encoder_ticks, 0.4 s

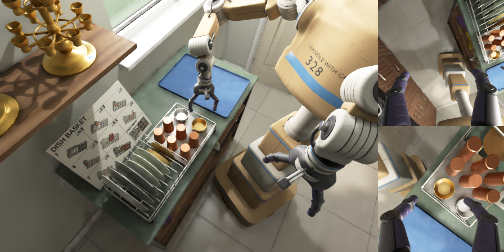R joints 51 57 -67 106 -70 -18 155, 348 -308 1019, 12 21 -97, 89 -45 1, 95, tips 0 -57 146, 0 55 147. L joints 130 6 -120 71 -82 45 -123, 441 172 1338, 0 0 -100, 0 -100 0, 126, tips 0 75 146, 0 -74 147. Torso joints 733. Base. Camera 728 179 1848, -28 -45 -85, -86 52 1
2623,2698,1285,3256,1248,1845,3815,95,0,-57,146,0,55,147,3529,2120,679,2853,1112,2564,644,126,0,75,146,0,-74,147,733,0,0,2048

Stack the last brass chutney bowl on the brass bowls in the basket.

2606,2862,1327,3524,1211,1879,3952,114,0,-68,147,0,67,147,3528,2120,679,2852,1113,2564,643,126,0,75,146,0,-74,147,733,0,0,2048
